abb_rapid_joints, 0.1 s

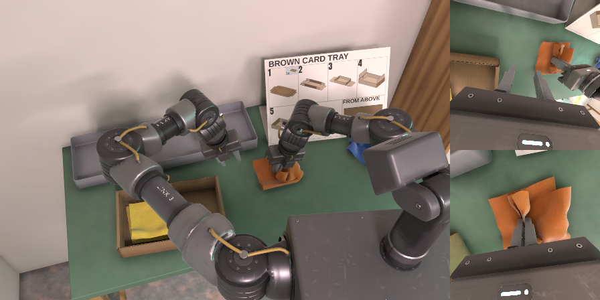R joints 80 -15 -107 48 -61 2 -37, 580 102 20, 10 18 -98, 22 -96 -16, 3. L joints 88 46 -95 102 -66 1 -28, 549 257 128, 13 -28 -95, 10 -95 29, 39. Torso joints 800. Base. Camera -242 295 1203, 61 -2 -79, -6 -100 -2
T_ROB_R: MoveAbsJ [80.4,-14.6,-107.3,48.1,-60.6,2.0,-36.9], vmax, fine, tool0;
T_ROB_R: g_MoveTo 3.1;
T_ROB_L: MoveAbsJ [88.5,45.8,-95.2,101.7,-66.2,0.6,-27.6], vmax, fine, tool0;
T_ROB_L: g_MoveTo 39.3;
Set_torso [800.3];
Set_base [0.0,0.0,0.0];

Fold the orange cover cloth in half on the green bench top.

T_ROB_R: MoveAbsJ [80.4,-15.0,-107.3,47.7,-60.7,2.0,-36.9], vmax, fine, tool0;
T_ROB_R: g_MoveTo 9.1;
